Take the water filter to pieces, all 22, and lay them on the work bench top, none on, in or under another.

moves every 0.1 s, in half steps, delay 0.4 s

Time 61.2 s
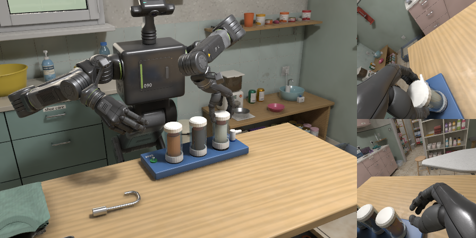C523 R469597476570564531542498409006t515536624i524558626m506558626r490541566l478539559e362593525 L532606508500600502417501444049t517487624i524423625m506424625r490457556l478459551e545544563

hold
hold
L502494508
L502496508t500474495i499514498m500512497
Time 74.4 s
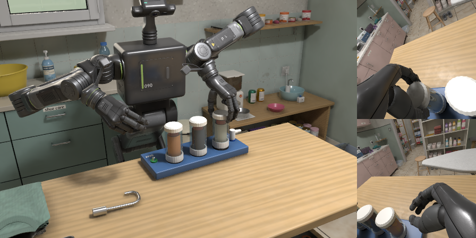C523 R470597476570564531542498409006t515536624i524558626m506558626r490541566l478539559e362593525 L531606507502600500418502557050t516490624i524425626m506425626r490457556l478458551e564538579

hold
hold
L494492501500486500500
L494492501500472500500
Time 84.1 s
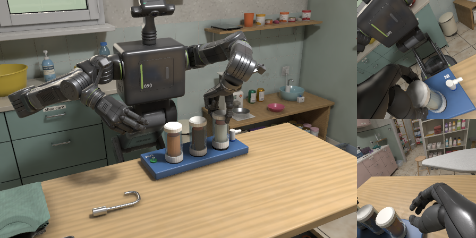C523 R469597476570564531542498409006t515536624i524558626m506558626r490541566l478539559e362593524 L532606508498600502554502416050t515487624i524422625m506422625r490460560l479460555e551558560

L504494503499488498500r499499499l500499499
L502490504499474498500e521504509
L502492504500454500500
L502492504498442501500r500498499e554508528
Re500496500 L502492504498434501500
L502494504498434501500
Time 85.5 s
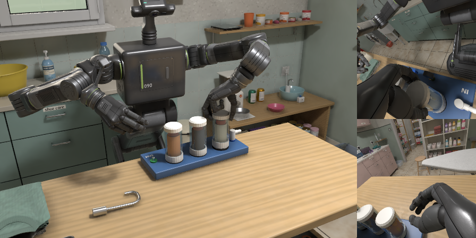C523 R469597476570564531542498409006t515536624i524558626m506558626r490541566l478539559e362593525 L532606509498600500599502484050t514487624i525422625m507422625r490457556l478458551e573561574

L501492502498434501500
L500494504498434501500
L500494504500434500500
L502494504499434498500
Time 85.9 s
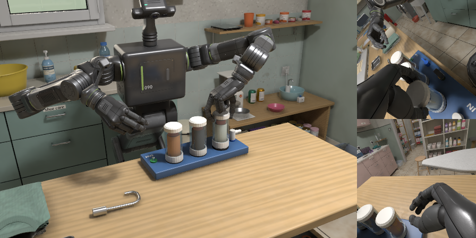C523 R469597476570564531542498409006t515536624i524558626m506558626r490541566l478539559e362594524 L531606509499600499595501530050t515487624i524422625m507422625r490457556l478458551e580557584

L501494502499434498500
L501494502500434500500e468434517
L501494502500434500500e469448510
L501494502500434500500e471462502
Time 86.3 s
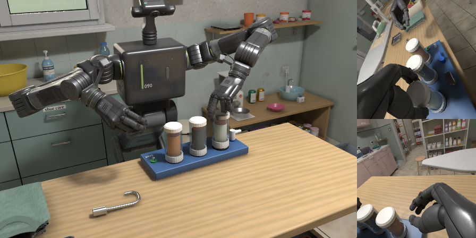C523 R469597476570564531542498409006t515536624i524558626m506558626r490541566l478539559e362593525 L531606509499600499573501569050t516487625i524422626m506422625r490457556l478458551e582549593

L500494500499434498500e477476495
L500494500499436498500e482488487
L501494502499446498500t501477496m500511497e489500483
L501494502500460500500e494504485
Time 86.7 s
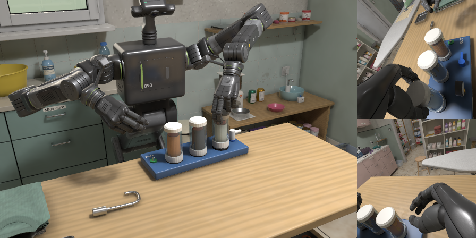C523 R469597476570564531542498409006t515536624i524558626m506558626r490541566l478539559e362593525 L531606508500600499535501594050t516487625i524422626m506422625r490457556l478458551e577537596

L501494502500478500500
hold
hold
hold
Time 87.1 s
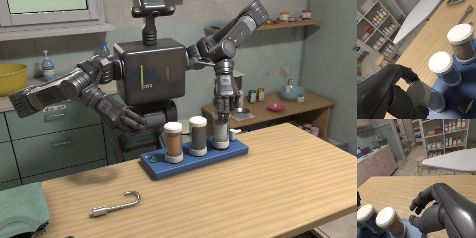C523 R469597476570564531542498409006t515536624i524558626m506558626r490541566l478539559e362593524 L531606508501600499493502600050t516488625i524422626m506423625r490457556l478458551e574534595

L501494502500486500500
L501494502500472500500
L501494502500454500500
L501492502500442500500
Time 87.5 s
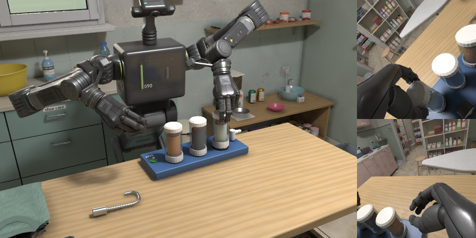C523 R469597476570564531542498409006t515536624i524558626m506558626r490541566l478539559e362593524 L531605508501600499484502599050t515488625i524422626m507423625r490457556l478458551e573534594

L499492503500434500500
L499494503500432500500e438474465
L499494503500432500500
L501494502501432497500e450496459
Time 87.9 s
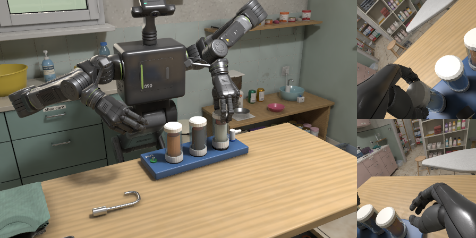C523 R469597476570564531542498409006t515536624i524558626m506558626r490541566l478539559e362593524 L531605508501600499467501594050t515488625i524422626m507423625r490457556l478458551e570532592

L501494502502432499500e473524451
L501494502500434500500e490544448
L501494502500434500500e488546452
L502494504500432500500
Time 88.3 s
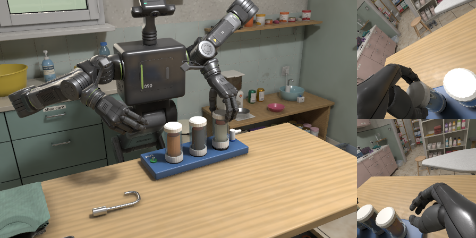C523 R469597476570564531542498409006t515536624i524558626m506558626r490541566l478539559e362593524 L531605508501600499428501570050t514488625i524422626m507423625r490457556l478458551e559527585

L499496503500432500500t505477496
L499494503500432500500
L502494504501432502500
L502496504501432502500
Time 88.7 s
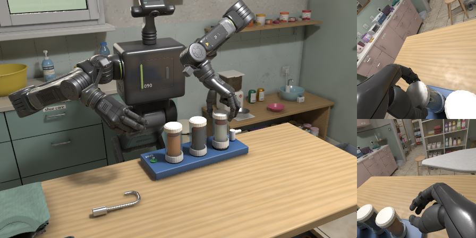C523 R469597476570564531542498409006t515536624i524558626m506558626r490541566l478539559e362593524 L531605507502600500405502531050t513488624i524423626m507423625r490457556l478458551e555534576

L501496502500434500500e465520469
L501494502500436500500
L501496502500446500500
L501496502501458502500
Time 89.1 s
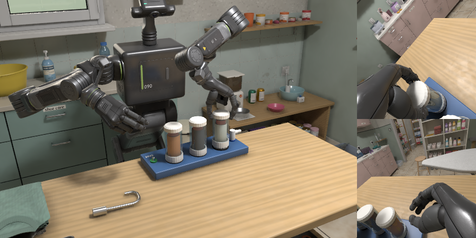C523 R469597476570564531542498409006t515536624i524558626m506558626r490541566l478539559e362593524 L531605507501600501401501484050t515487625i524422626m507422625r490457556l478458551e548538569

L502496504501476502500
hold
hold
L503494501500492500500
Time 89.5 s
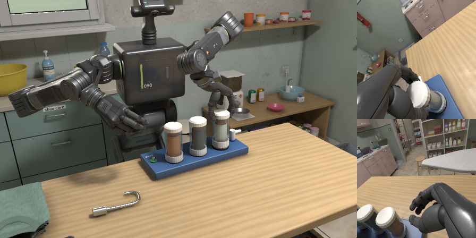C523 R469597476570564531542498409006t515536624i524558626m506558626r490541566l478539559e362593525 L532605507501600501417502445050t515487624i524422626m506422625r490457556l478458551e543542564

L503492501500486500500
L503490501500482500500
L502488504498484501500
L502488504498490501500
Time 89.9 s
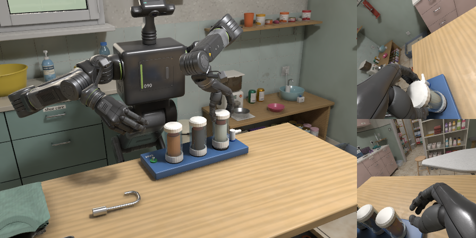C523 R469597476570564531542498409006t515536624i524558626m506558626r490541566l478539559e362593524 L532605508501600502423502436050t515487624i524422626m507422625r490457556l478458551e542544563

hold
hold
L502494504
L502496504t502483498i499509499m499508499e505510497
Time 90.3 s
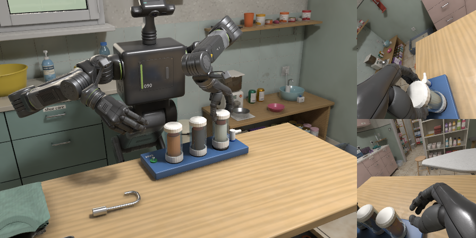C523 R469597476570564531542498409006t515536624i524558626m506558626r490541566l478539559e362593524 L532605507501600502430502429050t515487624i524422626m507422625r490457556l478458551e541545562

L502496504t501494500i500503500m500503500
Lt500501500i500499500m500499500
Lt500501500i500498500
Lt500501500i500498500m500498500
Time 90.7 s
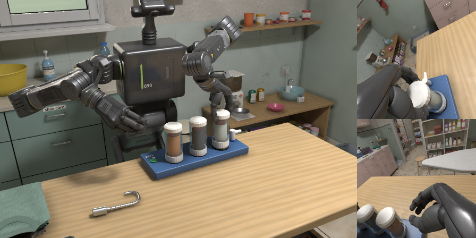C523 R469597476570564531542498409006t515536624i524558626m506558626r490541566l478539559e362593525 L532605508501600502431502428050t515487624i524422626m507422625r490457556l478458551e541545562

Lt500502500i500498500m500497500
Lt500505500i500494500m500494500r500501501l500501501
Lt500510500i500489500m500489500r500500503l501503503
Lt500510500i500487500m500487500r500501505l500501504
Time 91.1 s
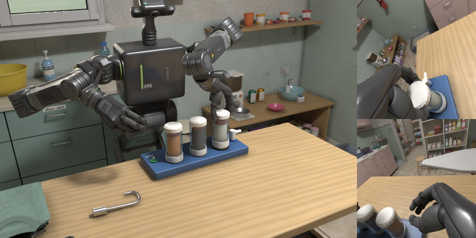C523 R469597476570564531542498409006t515536624i524558626m506558626r490541566l478539559e362593524 L532605508501600502431502428054t515490625i524420626m506421626r490457556l478458551e542546561

Lr500503505l501501503
Li499496499r500502506l501500506
Lr500500503
L500498504500502500500t500499500r500499503
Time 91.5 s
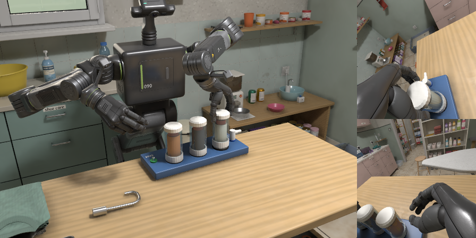C523 R469597476570564531542498409006t515536624i524558626m506558626r490541566l478539559e362593524 L532605508500600502431501428070t515497625i524412626m506412626r490457558l478460552e542546561

L500490504500514500500r500500502
L501482502500526500500l500500501
L501484502500540500500
L501492502500550500500
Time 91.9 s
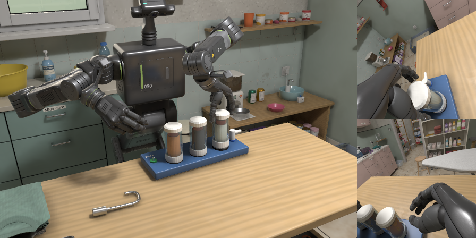C523 R469597476570564531542498409006t515536624i524558626m506558626r490541566l478539559e362593524 L532605508500600502431501428081t515502625i523406625m506405626r490459564l479461558e542546561

L502498504500572500500e523472526
L502498504500590500500
L502498504500600500500
L502498504498602501500e558476548
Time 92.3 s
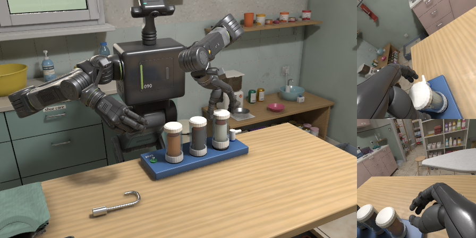C523 R469597476570564531542498409006t515536624i524558626m506558626r490541566l478539559e362593524 L532603507501600502417502444080t515500625i523406625m506405626r490459565l479461560e543544563

L502498504498604501500
L500496504500602500500
L501498502500602500500e574508557
L501498502498602501500
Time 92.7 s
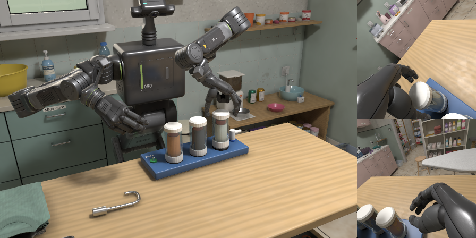C523 R469597476570564531542498409006t515536624i524558626m506558626r490541566l478539559e362593524 L531603507502600501400502503080t515500625i523406625m506405626r490459565l479461560e551538570

L502498504498602501500
L502498504501602502500e574540556
L502498504501602502500
L501498502501600502500
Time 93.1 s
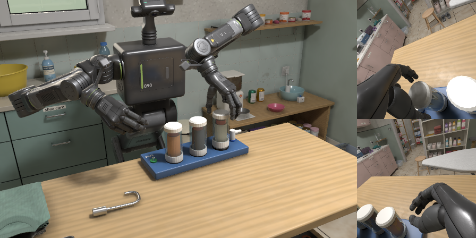C523 R469597476570564531542498409006t515536624i524558626m506558626r490541566l478539559e362593524 L531603508502600500427502568080t515500625i523406625m506405626r490459565l479461560e565537581

L501498502499596503500
L501498502499590503500
L501500502499592503500e527584490
Re502500499 L501500502501594502500e514592472
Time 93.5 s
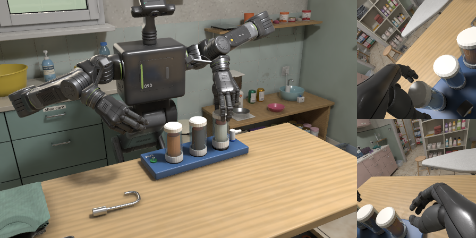C523 R469597476570564531542498409006t515536624i524558626m506558626r490541566l478539559e362593524 L530603509502600499490501599080t515500625i523406625m506405626r490459565l479461560e579544592

L503502501501598502500
L501494502498602501500
L499502503500604500500
L498498501500604500500
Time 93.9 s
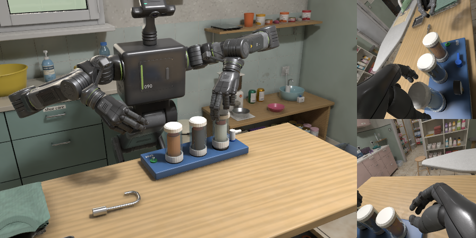C523 R469597476570564531542498409006t515536624i524558626m506558626r490541566l478539559e362593524 L531603510500600498552501585080t515500625i523406625m506405626r490459565l479461560e587557594

L498498501500604500500e437510423
L499500503500604500500e428492423
L502498504500604500500
L502498504501604497500e407486425
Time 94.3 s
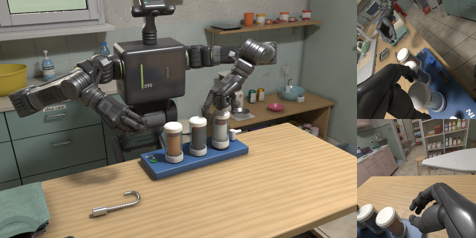C523 R469597476570564531542498409006t515536624i524558626m506558626r490541566l478539559e362593525 L532603510499600499595501531080t515500625i523406625m506405626r490459565l479461560e584570585

L499496503501594497500e411468441
L497498504501572497500e424440464
L502504504501552497500e437434480
L505508504499542498500e448444487
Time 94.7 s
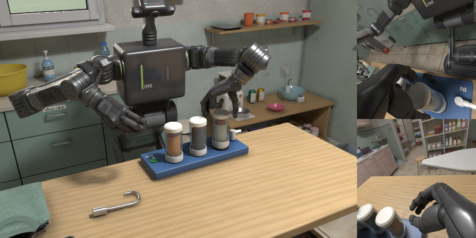C523 R469597476570564531542498409006t515536624i524558626m506558626r490541566l478539559e362593524 L532603509497600500592503460080t515500625i523406625m506405626r490459565l479461560e571571570

L505520504499532498500e462474489
L504510503500518500500
hold
hold
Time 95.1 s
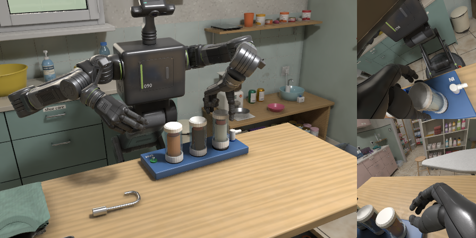C523 R469596476570564531542498409006t515536624i524558626m506558626r490541566l478539559e362593525 L532603509498600501563502422080t515500625i523406625m506405626r490459565l479461560e556561562

Lt500497500i500506501m500504500
hold
Lt500497499i500506500m500504499
Lt500497500m500505500
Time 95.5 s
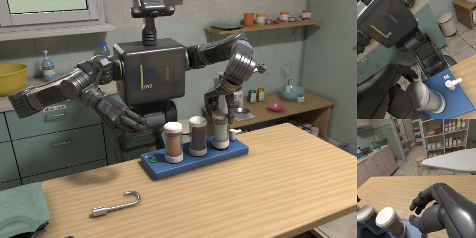C523 R469597476570564531542498409006t515536624i524558626m506558626r490541566l478539559e362593524 L533606509498600502553502416080t515500625i523406625m506405626r490459565l479461560e551558560

Lt500496500i500503500m500505500
Lt500495500i500505500m500505500
Lm500505500
Lt500496500i500504500m500505500
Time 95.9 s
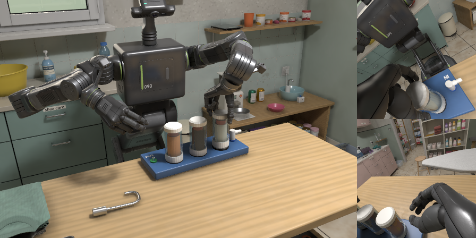C523 R469597476570564531542498409006t515536624i524558626m506558626r490541566l478539559e362593524 L533606509498600501554502416071t515497624i523412626m506410625r490459565l479461560e551558560

Lt500495500i500505500m500505500
Lt500495500m500505500
Lt500496500i500505500m500505500
Lt500501500i500505500m500505500
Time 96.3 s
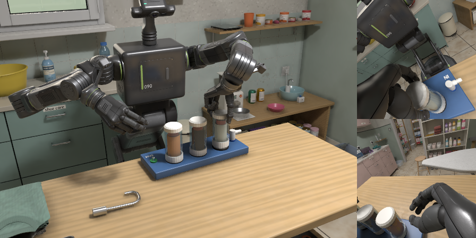C523 R469597476570564531542498409006t515536624i524558626m506558626r490541566l478539559e362593524 L533606509498600501554502416061t515492624i523417625m506416625r490459565l479461560e551558560

Lt500498500i500501500m500501500
Lt500488499i500504499m500504498r500500499l500500498
Lt501479498i500507499m500508498r500500497
Lt501476496i499510498m500510497l501500497
Lt501477496i499512498m500512497r500500497
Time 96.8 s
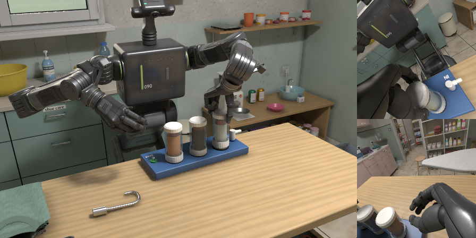C523 R469597476570564531542498409006t515536624i524558626m506558626r490541566l478539559e362593524 L532606509498600502554502416054t515490624i523422626m506421626r490459565l479461560e551558560

Lr500500497l501499497
hold
L500498504r500500497l500500498
L498498505l500500498
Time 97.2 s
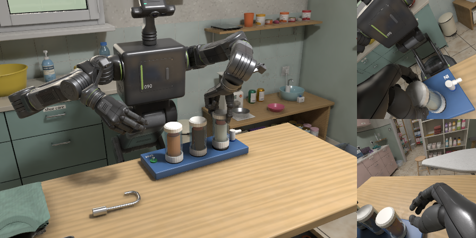C523 R469597476570564531542498409006t515536624i524558626m506558626r490541566l478539559e362593524 L533606509498600501554502416050t515487624i524422625m506421625r490459563l479461557e551558560

Lm500511498r500499497l500500498
hold
Lr500499498l500499498
hold
hold
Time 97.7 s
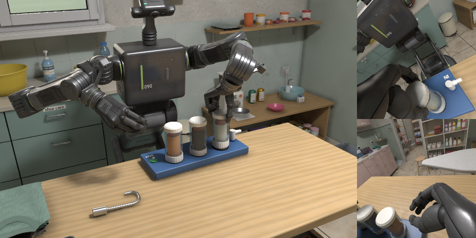C523 R469597476570564531542498409006t515536624i524558626m506558626r490541566l478539559e362593524 L532606509498600501554502416050t515488624i524423625m506422625r490459559l479460554e552558560

L499492503500490500500i499510499r499499499l500499499
L499486503500476500500
L500484504498456501500
L500486504498442501500e555508529
Re502496499 L500486504498434501500
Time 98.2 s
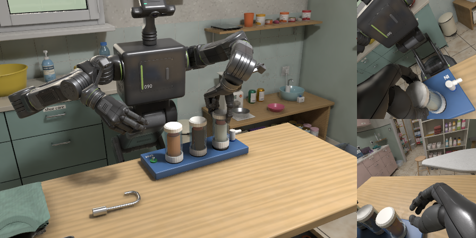C523 R469597476570564531542498409006t515536624i524558626m506558626r490541566l478539559e362593524 L532606509498600501554502416050t515488624i524423625m506422625r490458557l479459552e552558560

L499488503500432500500e559508538
Re500486504 L499488503499430498500e562514543
L500492504500430500500e564530543
L500488500497432499500
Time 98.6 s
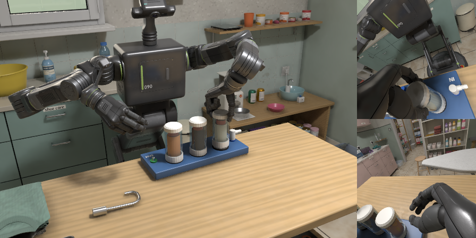C523 R469597476570564531542498409006t515536624i524558626m506558626r490541566l478539559e362594524 L532605509498600501574502433050t515488624i524423626m506422626r490458556l478458551e559558564

L500490500498432501500
L501492502498432501500e539480551
Re504502498 L504500503500432500500
L504498503500442500500
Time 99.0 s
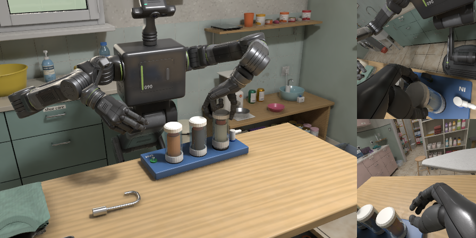C523 R469596476571564531542497409006t515536624i524558626m506558626r490541566l478539559e362593525 L532605509499600501597501474050t514487624i524423626m506422626r490458556l478458551e571561572

L502504504500456500500
L500496500498474501500
hold
hold
